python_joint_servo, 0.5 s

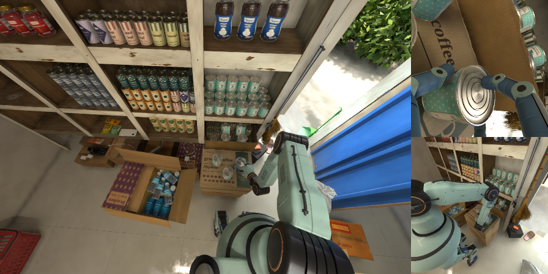R joints 19 94 103 -35 -83 47, 427 -24 135, 83 30 -47, 51 -74 44, 55, tips 0 -45 146, 10 6 145, -43 26 146. Torso joints 288. Base. Camera 40 213 1079, 52 2 -85, 4 -100 0
arm.servo_j([0.324, 1.636, 1.798, -0.602, -1.442, 0.828])
arm.gripper.move(0.055)
arm.move_thumb(0.000, -0.045, 0.146)
arm.move_index(0.010, 0.006, 0.145)
arm.move_middle(-0.043, 0.026, 0.146)
torso.move(0.288)
base.move(0.000, 0.000, 0.000)

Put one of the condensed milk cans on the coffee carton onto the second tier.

arm.servo_j([0.329, 1.592, 1.857, -0.605, -1.448, 0.817])
arm.gripper.move(0.039)
arm.move_thumb(0.000, -0.019, 0.139)
arm.move_index(-0.015, -0.008, 0.126)
arm.move_middle(-0.009, 0.005, 0.135)
